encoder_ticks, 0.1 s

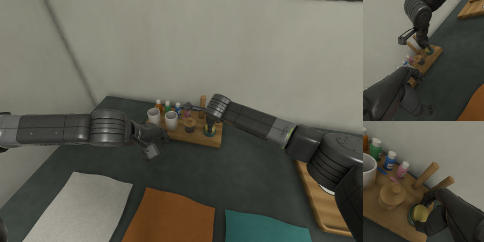R joints 77 8 -89 70 42 -69 70, 597 24 66, 0 -1 -100, 100 1 0, 39, tips 16 19 124, 24 73 125, 7 72 125, -10 43 56, -22 42 51. L joints 79 66 -87 138 49 -67 60, 373 184 141, 0 0 -100, -94 33 0, 64, tips 15 -7 124, 24 -87 126, 6 -87 125, -10 -40 66, -22 -39 59. Torso joints 302. Base. Head 14 43. Camera 89 23 596, 68 18 -71, 25 -97 -1
2927,2139,1033,2843,2525,1265,2848,39,16,19,124,24,73,125,7,72,125,-10,43,56,-22,42,51,2952,2798,1057,3622,2603,1282,2732,64,15,-7,124,24,-87,126,6,-87,125,-10,-40,66,-22,-39,59,302,0,0,2048,2211,2538

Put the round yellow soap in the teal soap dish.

2927,2139,1033,2843,2525,1265,2848,40,15,18,124,24,74,125,7,73,125,-11,43,55,-21,41,52,2952,2798,1057,3622,2603,1282,2732,65,15,-7,124,23,-87,126,6,-86,125,-10,-40,66,-21,-39,59,302,0,0,2048,2209,2539
